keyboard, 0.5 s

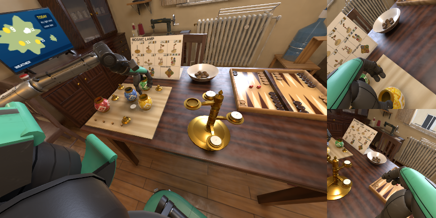R 433 126 132, -36 92 13, -12 -19 98, 96, tips 15 -12 123, 21 106 124, 4 106 125, -13 107 122, -28 104 102. L -127 304 440, 0 100 0, -56 1 -83, 49, tips 15 -15 124, 24 -79 125, 6 -79 125, -10 -40 66, -22 -39 59. Base. Head 35 37. Camera 472, -8 72 69, 99 11 0

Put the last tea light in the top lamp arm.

L> a89 f62 w23 q4
